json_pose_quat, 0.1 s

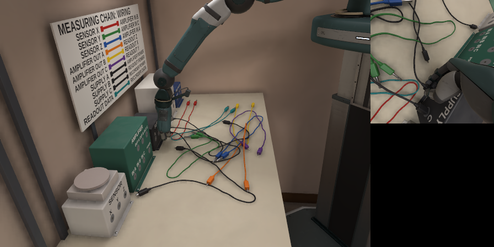R 584 -335 47, -20 -58 -79, 49 64 -59, 8, tips 13 33 124, 22 55 125, 7 57 125. Base. Camera 843 630 567, -30 -85 -44, -92 37 -9
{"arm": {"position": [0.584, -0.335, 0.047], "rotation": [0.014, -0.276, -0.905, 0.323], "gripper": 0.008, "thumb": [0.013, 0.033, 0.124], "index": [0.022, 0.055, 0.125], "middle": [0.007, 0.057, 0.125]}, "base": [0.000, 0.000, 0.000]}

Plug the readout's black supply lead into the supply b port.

{"arm": {"position": [0.590, -0.339, 0.048], "rotation": [0.015, -0.264, -0.908, 0.325], "gripper": 0.000, "thumb": [0.017, 0.058, 0.114], "index": [0.020, 0.039, 0.119], "middle": [0.006, 0.048, 0.120]}}
